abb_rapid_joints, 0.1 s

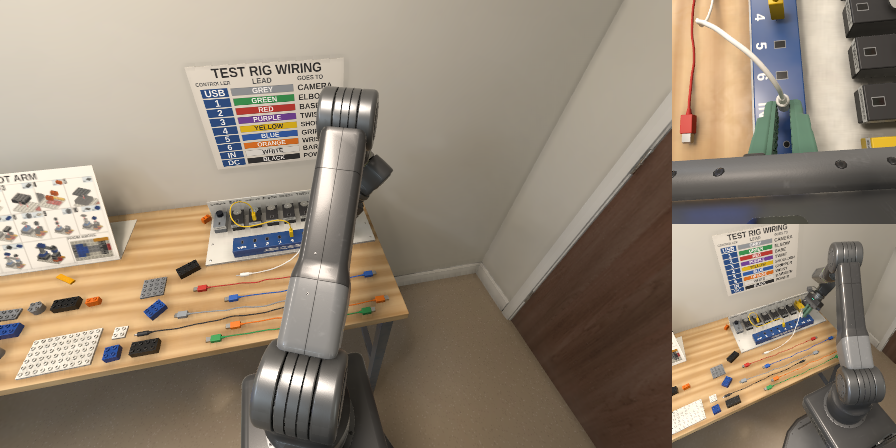R joints 23 63 60 37 77 -128, 608 -149 81, 0 63 -78, 100 -1 0, 11. Torso joints 530. Base. Head -12 44. Camera -87 -19 755, 70 -15 -70, -21 -98 0
MoveAbsJ [23.0,63.4,59.8,36.7,77.0,-127.5], vmax, fine, tool0;
g_MoveTo 10.9;
Set_torso [529.9];
Set_base [0.0,0.0,0.0];
Set_head [-12.0,44.1];

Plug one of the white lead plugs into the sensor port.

MoveAbsJ [22.9,63.4,59.9,36.7,77.0,-127.4], vmax, fine, tool0;
g_MoveTo 0.0;
Set_head [-11.9,43.9];
